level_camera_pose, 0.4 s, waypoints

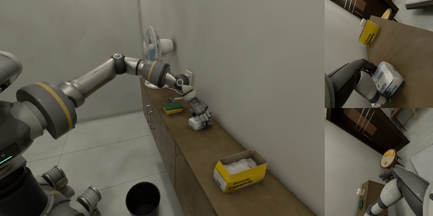R -416 154 -152, 94 2 34, 30 43 -85, 81, tips 13 -10 103, 18 89 104, 3 90 105, -11 90 102, -24 88 86. L 163 434 611, 31 94 15, -45 0 89, 60, tips 13 -3 105, 17 -75 105, 3 -75 105, -11 -74 102, -23 -75 91. Camera 457, -2 51 86, 100 3 0
R396538212594502534530543415081t500500500i500500500m500500500r500500500l500500500 L541608403531594515455500589060t500500500i500500500m500500500r500500500l500500500

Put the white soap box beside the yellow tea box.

L541606403531594515455501589042t500480499i500510500m500508499r500503500l500504500
